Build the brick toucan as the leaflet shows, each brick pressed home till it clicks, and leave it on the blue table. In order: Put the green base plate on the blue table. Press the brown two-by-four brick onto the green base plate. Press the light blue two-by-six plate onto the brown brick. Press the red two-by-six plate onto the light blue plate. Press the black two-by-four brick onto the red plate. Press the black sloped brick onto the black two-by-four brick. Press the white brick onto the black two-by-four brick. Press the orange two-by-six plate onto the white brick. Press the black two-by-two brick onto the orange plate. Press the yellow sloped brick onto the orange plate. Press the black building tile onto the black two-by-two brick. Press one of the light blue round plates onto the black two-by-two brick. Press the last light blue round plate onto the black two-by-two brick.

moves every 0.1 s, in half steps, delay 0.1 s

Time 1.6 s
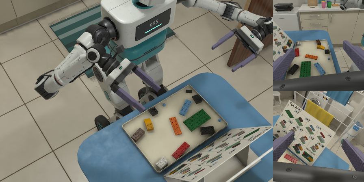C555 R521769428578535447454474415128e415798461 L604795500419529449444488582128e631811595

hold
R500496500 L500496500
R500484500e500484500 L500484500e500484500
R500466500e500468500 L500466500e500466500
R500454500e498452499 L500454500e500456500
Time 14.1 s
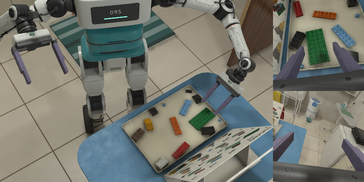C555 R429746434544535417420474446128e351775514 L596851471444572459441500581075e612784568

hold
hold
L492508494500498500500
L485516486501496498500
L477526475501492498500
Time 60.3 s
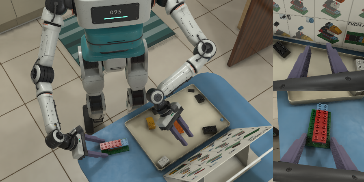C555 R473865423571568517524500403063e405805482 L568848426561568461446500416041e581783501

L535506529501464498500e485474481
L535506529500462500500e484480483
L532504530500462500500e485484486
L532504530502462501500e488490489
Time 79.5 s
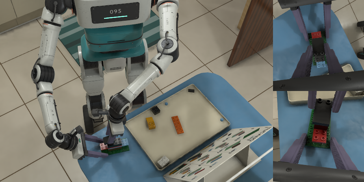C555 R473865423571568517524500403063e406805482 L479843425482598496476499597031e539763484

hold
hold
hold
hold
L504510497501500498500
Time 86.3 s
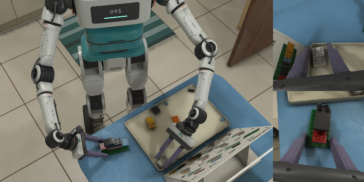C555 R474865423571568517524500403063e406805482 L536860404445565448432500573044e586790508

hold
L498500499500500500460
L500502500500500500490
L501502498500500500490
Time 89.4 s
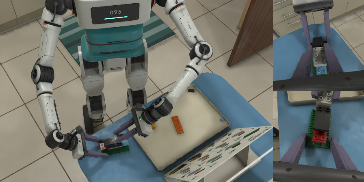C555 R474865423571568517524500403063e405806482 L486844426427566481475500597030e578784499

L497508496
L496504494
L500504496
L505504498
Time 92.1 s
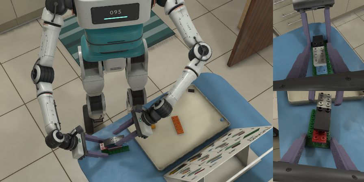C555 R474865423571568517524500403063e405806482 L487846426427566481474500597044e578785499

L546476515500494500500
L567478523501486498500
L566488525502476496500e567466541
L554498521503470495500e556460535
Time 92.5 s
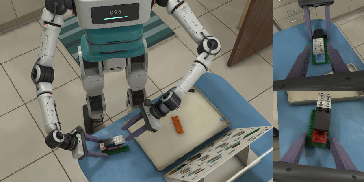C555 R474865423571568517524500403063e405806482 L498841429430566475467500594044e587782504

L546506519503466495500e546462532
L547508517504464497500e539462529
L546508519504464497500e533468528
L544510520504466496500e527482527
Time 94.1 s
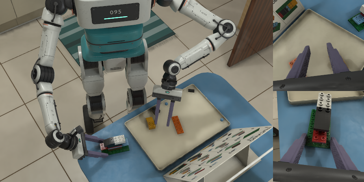C555 R474865423571568517524500403063e405806482 L540849446490577437401500515044e607780530

L546512519505464498500
L548512520504464500500
L550512521504466500500
L550512521504470500500e504498509
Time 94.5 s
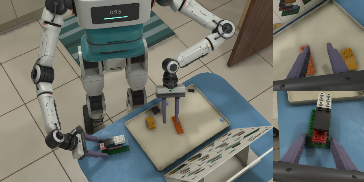C555 R474865423571568517524500403063e405806482 L550851451507579440401500488044e607783532

L544512520504480500500
L535508515503490499500
L520506510502496501500
hold
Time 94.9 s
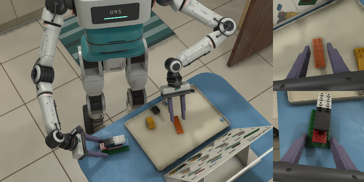C555 R474865423571568517524500403063e405805482 L559853455515581443403500475044e609782535

hold
hold
L504510488
L506522479
L506534471
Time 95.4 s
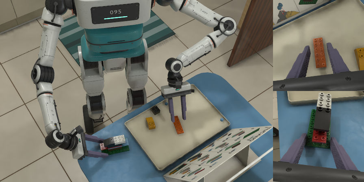C555 R474865423571568517524500403063e405805482 L559854454515581443403500475044e609782535

L506542471
L505538482501498498500
L503526495499498497460
L501512498498500499460
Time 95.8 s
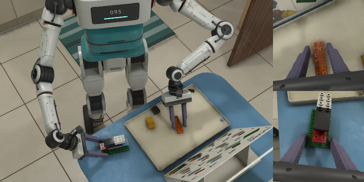C555 R474865423571568517524500403063e405806482 L561862449515581444403500474044e606785532

L499504497499502502460
L499502497500500500466
hold
L500502500500500500500
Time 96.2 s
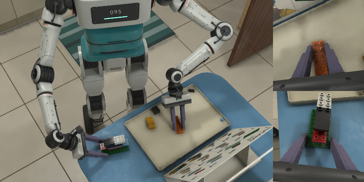C555 R474865423571568517524500403063e405805482 L561864448516581443403500474031e606786532

hold
hold
hold
L499486502
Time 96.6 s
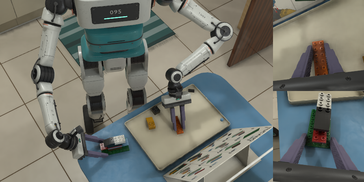C555 R474865423571568517524500403063e405805482 L561864448516581443403500474031e606786532

L496468500499502502500
L473454491499508502500e504480488
L453454483502518501500
L446462479500526500500
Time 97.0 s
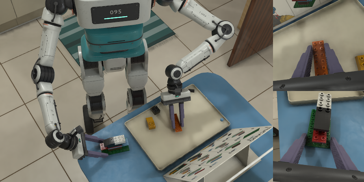C555 R474865423571568517524500403063e405805482 L557856448512581442402500479031e606784532

L445474481500532500500
L446482482500536500500
L449484481500536500500
L448486483499536502500
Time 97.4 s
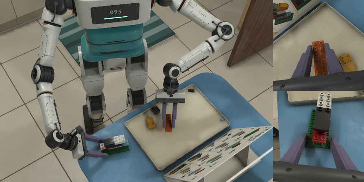C555 R474865423571568517524500403063e405805482 L545851443498581441400500503031e605781527

L446486482499536502500e497482480
L448488483500536500500
L447488485500536500500
L447490485502536501500
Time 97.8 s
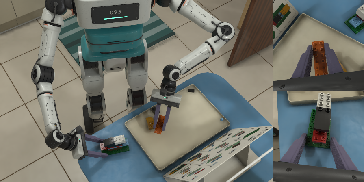C555 R474865423571568517524500403063e405806482 L533848440482581444405500530031e604778523

L448488483502536501500
L448488483500536500500
L447488485500536500500
L447488485499536502500
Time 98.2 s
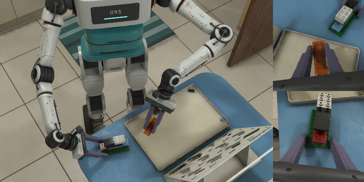C555 R474865423571568517524500403063e405806482 L522845436468581451417500555031e601776517

L449488485499536502500e477482466
L450488484500536500500
L448486483498536499500
L447488485498536499500
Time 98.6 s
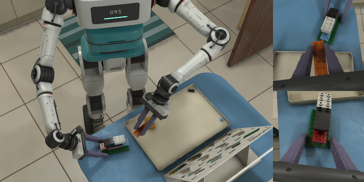C555 R474865423571568517524500403063e405805482 L510842433455581462435499576031e595772509

L449490485500536500500
L449492485500536500500
L447492485500536500500
L443494484498534499500
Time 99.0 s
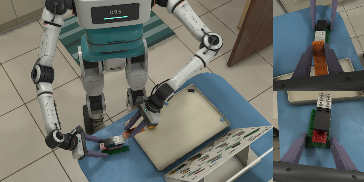C555 R474865423571568517524500403063e405806482 L499840430446581476458500591031e587773501

L441498484498530499500
L452508485500518500500
L465514489499506502500
L483510494
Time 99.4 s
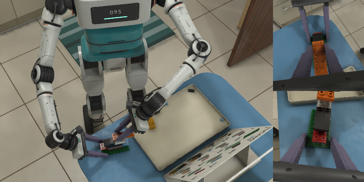C555 R474865423571568517524500403063e405806482 L487841426443581486475499597031e574775494

hold
hold
L500500500
L500502500501500498500
L500508500
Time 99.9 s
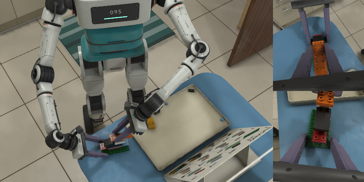C555 R474865423571568517524500403063e405806482 L486841426442580485475500597031e572776493

L500516500501500498500
L501518503
L501514503
L499508497
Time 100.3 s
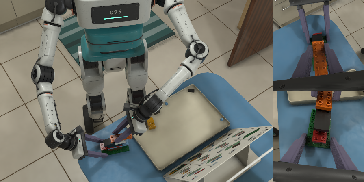C555 R474865423571568517524500403063e405806482 L486844426443581486475500597031e571778493

L496506494
L501506494
L505506498
L504508502
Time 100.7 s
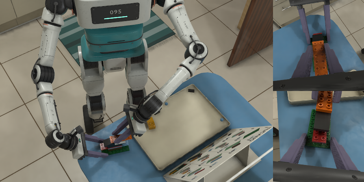C555 R474865423571568517524500403063e405805482 L485844426443581486475500597031e570778493

L497506505
L498508504
L501510503
L503516504
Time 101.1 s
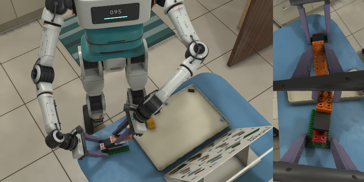C555 R474865423571568517524500403063e405805482 L486845426443581485475501597031e571778493

L504522506504500497500
L505528507504500496500
L506536510505502494500
L507542513
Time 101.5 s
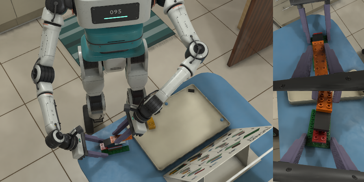C555 R474865423571568517524500403063e406805482 L486845426443581485475500597031e571778493

L507544513505502494500
L509544513
hold
hold
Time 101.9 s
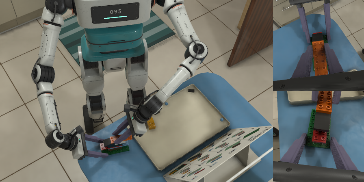C555 R474865423571568517524500403063e406805482 L486846426443581485475501597031e571779493

L504522506504500496500
L502504501504500497515
L500500500503500499514
hold
hold
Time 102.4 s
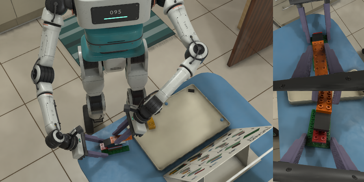C555 R474865423571568517524500403063e405806482 L486845426443581485475500597032e571779493

hold
hold
hold
hold
L502498501
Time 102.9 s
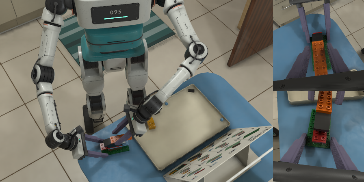C555 R474865423571568517524500403063e405806482 L486845426443581485475500597045e571778493

L512488504
L525480508
L545476525500498500500
L565480544500496500500
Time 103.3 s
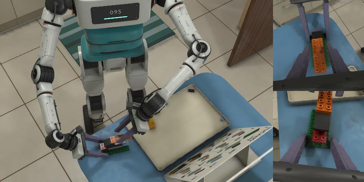C555 R474865423571568517524500403063e405806482 L490842428443581485475500597045e574777494

L575494560501490503500
L575508569500486504500e591492573
L572516575499486506500e585494581
L568520573499486506500
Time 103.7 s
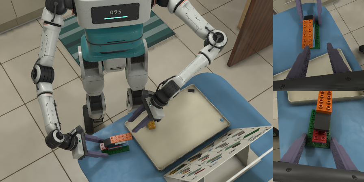C555 R474865423571568517524500403063e405805482 L506841441443580479466501594045e592774507

L568524575500484504500
L568524575500484504500
L569522576500484504500
L568522573500486504500
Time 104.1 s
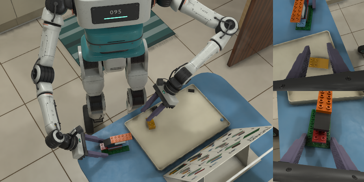C555 R474865423571568517524500403063e405805482 L521846458444577471455500589045e607774527

L565522571498486504500
L560520567498488504500
L546516550501492503500
L531512531
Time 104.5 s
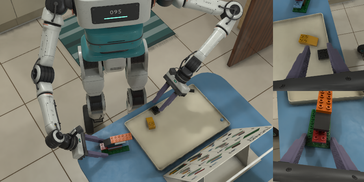C555 R474865423571568517524500403063e405805482 L535850473445575464446500584045e615770548

L512506515500500500500
hold
L500502500
hold
L498502499
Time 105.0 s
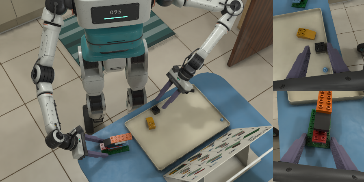C555 R474865423571568517524500403063e405805482 L538851476445575464445500584045e616768554

L489508495
L481516488
L474526485501498503500
L472534484
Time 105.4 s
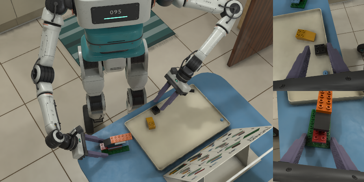C555 R474865423571568517524500403063e405805482 L534855474444575464445500584045e615771550

L483532489
L495524497500500500460
L500512500500500500460
L498504499500500500460
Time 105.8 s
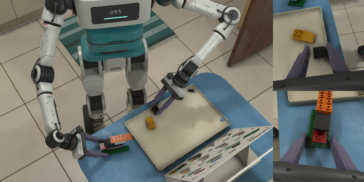C555 R474865423571568517524500403063e405805482 L532860473444575464445499583045e614775546

hold
L500500500500500500461
hold
hold
hold
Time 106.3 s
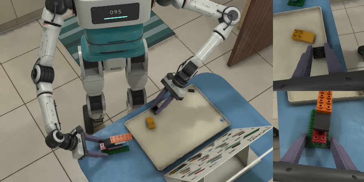C555 R474865423571568517524500403063e405805482 L532860473444575464445499583030e614775546

hold
L501486498499500497500e502488496
L496470494
L481456479
L466452465500504500500
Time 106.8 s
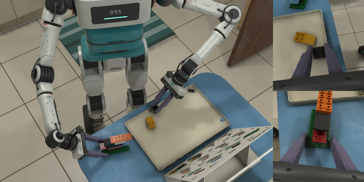C555 R474865423571568517524500403063e405806482 L531856471445575463445500583030e614773546

L452454449500510500500
L443462440500512500500
L437468434500514500500
L437472434500516500500
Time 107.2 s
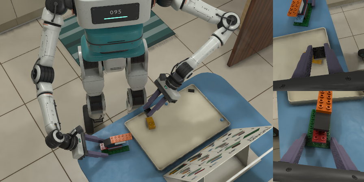C555 R474865423571568517524500403063e405806482 L520846460442575468451500587030e611774535

L438472433500514500500
L436474432498514499500
L435476433498514499500e441498421
L437476434499514502500
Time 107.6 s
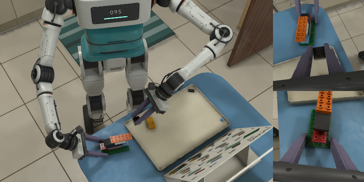C555 R474865423571568517524500403063e405806482 L505840445439575475462500592030e601776516

L437476434499514502500
L434478435498514499500
L437486439498512499500
L441494448498508499500
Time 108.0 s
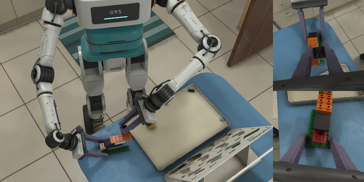C555 R474865423571568517524500403063e405806482 L489835430436575483474500597030e581776498

L455504466498504499500
L469510482
L486510493
hold
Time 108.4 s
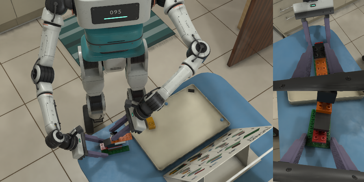C555 R474865423571568517524500403063e405806482 L482836425436575484476500597030e572777494

hold
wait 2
L501506498502500501500
L503512499
L502516501501500503500
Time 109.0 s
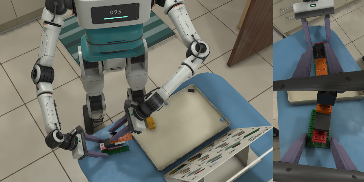C555 R474865423571568517524500403063e405806482 L482837425436575484476500597030e572777494

L502514501
L499510497
L496506494
L501506494
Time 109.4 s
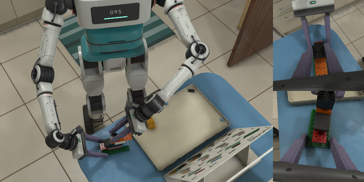C555 R474865423571568517524500403063e405806482 L482839425435574484475499597030e572779494

L506504496
L502504501498500499500
L496504503
L499506502
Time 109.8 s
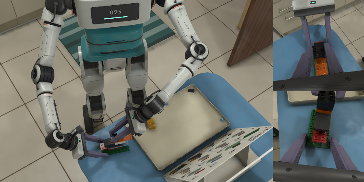C555 R474865423571568517524500403063e405806482 L482839425435574484476499597030e572780494

L502508501
L502514501
L504520502502500496500
L504526504503500495500
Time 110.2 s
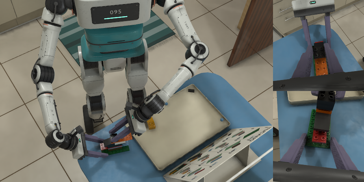C555 R474865423571568517524500403063e405805482 L482840425435574484476500597030e572780494

L506528505
L506528505504502496500
hold
hold
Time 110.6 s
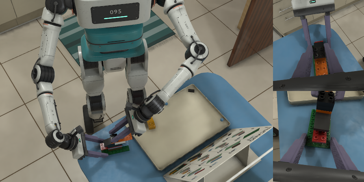C555 R474865423571568517524500403063e406805482 L482840425435574485476499597030e571780494

L504514502500500496500
L500504500499500497515
L501502498499500497514
hold
